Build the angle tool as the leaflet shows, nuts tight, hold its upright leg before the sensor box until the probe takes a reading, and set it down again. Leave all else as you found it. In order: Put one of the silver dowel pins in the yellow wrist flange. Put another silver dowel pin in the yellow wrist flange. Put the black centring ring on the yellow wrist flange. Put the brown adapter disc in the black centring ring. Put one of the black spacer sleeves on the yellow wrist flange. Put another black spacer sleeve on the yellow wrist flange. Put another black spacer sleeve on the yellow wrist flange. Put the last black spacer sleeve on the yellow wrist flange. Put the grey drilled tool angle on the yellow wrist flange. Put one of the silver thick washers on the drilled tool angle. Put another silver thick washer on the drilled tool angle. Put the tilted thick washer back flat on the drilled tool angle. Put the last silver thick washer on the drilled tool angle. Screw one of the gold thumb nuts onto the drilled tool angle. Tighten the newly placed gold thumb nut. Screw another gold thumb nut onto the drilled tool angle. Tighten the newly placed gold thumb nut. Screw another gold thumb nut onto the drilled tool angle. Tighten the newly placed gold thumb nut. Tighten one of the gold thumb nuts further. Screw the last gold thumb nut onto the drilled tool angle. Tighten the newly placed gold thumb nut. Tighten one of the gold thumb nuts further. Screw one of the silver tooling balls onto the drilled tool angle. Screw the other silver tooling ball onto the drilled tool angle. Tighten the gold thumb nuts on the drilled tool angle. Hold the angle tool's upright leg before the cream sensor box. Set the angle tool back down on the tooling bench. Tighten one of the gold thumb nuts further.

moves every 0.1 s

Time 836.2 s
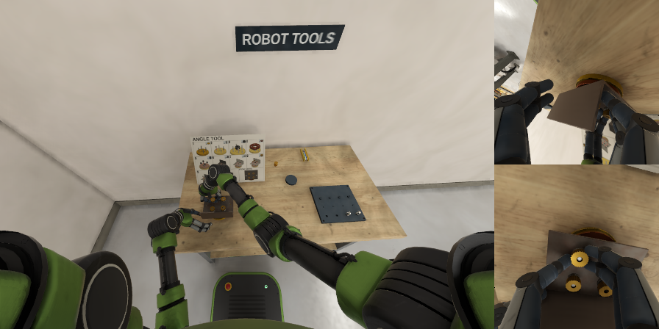C551 R451705350501600500594499534015t500486645i512520646m488516646e521641287 L446700321561577518441529575069t500544645i512458646m488458647e454655217 E500552

R502499500501553500500t500517492i500486495m500487495
R502499500501553500500
R503498500501548500500m500488496
R503498500501541500500
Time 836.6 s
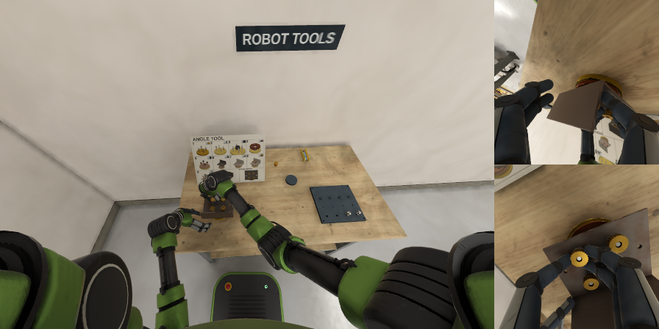C551 R452704351500600499596499470015t500485645i512519646m488515646e524646280 L447701321561577518441529575069t500544645i512458646m488458647e454655217 E500552

R503498499501529500500
R502498499501517500500
hold
hold
